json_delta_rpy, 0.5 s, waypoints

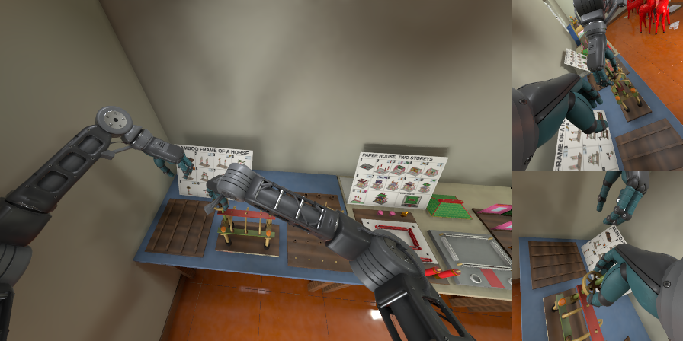R 526 160 333, -4 1 -100, 71 71 -2, 47, tips 15 16 124, 24 77 126, 6 79 125, -11 42 58. L 580 306 402, 1 0 -100, -10 100 0, 34, tips 15 -22 124, 24 -72 126, 7 -72 125, -10 -40 66. Base. Camera 237 7 855, 64 6 -76, 9 -100 0

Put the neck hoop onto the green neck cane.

{"right": {"position": {"x": 0.1, "y": -0.2, "z": -11.2}, "rotation": {"roll": 0.0, "pitch": -0.3, "yaw": 0.0}, "grip": 0.34, "thumb": {"thumb_x": 1.0, "thumb_y": 6.9, "thumb_z": -0.3}, "index": {"index_x": -0.5, "index_y": -3.0, "index_z": -1.0}, "middle": {"middle_x": 0.2, "middle_y": -2.8, "middle_z": 0.0}, "ring": {"ring_x": 0.5, "ring_y": -0.5, "ring_z": 0.4}}, "left": {"position": {"x": 0.3, "y": 0.2, "z": 0.0}, "thumb": {"thumb_x": 0.0, "thumb_y": 0.8, "thumb_z": 0.5}, "index": {"index_x": 0.1, "index_y": 0.2, "index_z": -0.3}, "middle": {"middle_x": 0.0, "middle_y": 0.2, "middle_z": 0.5}, "ring": {"ring_x": 0.0, "ring_y": 0.0, "ring_z": 0.1}}, "base": {"forward": 0.0, "left": -0.1, "turn_left": 0.0}}
